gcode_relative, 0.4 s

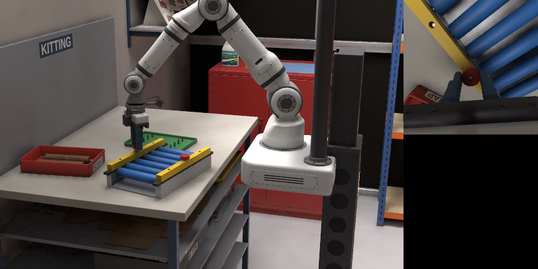R 552 137 102, 0 0 -100, -72 69 0, 31. Base. Camera -233 2004 780, 27 -91 -30, -96 -28 0

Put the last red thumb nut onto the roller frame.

G91 G1 X0.3 Y0.0 Z-0.4 A0.0 B0.0 C2.1 S45.6
